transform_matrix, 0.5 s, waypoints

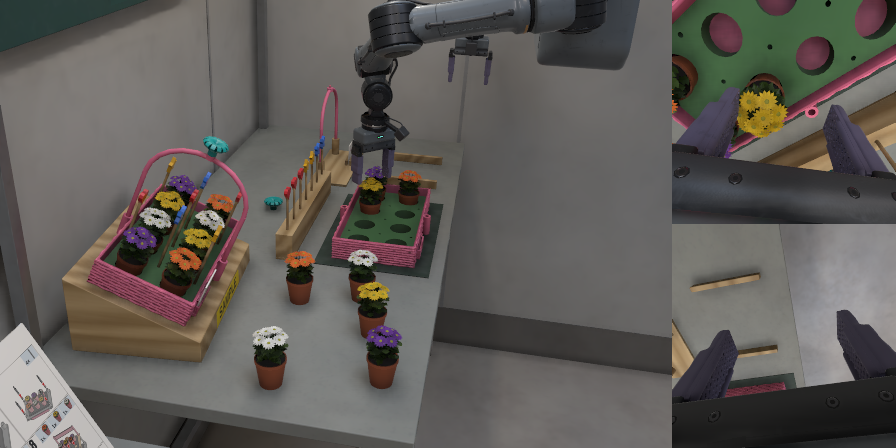R 240 -460 282, 0 0 -100, -100 -1 0, 93. L 438 46 150, 0 0 -100, 71 71 0, 80. Base. Camera 190 1732 834, 18 -88 -43, -98 -21 3
right matrix: 0.006 -1.000 0.001 0.240 -1.000 -0.006 -0.001 -0.460 0.001 -0.001 -1.000 0.282; gripper: 0.093
left matrix: -0.708 0.707 0.005 0.438 0.707 0.708 -0.002 0.046 -0.005 0.002 -1.000 0.150; gripper: 0.080
base: 0.000 0.000 0.000

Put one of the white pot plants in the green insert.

right matrix: 0.006 -1.000 0.000 0.240 -1.000 -0.006 -0.001 -0.460 0.001 0.000 -1.000 0.282
left matrix: -0.708 0.706 -0.002 0.406 0.706 0.708 0.003 0.228 0.004 0.001 -1.000 0.149; gripper: 0.086
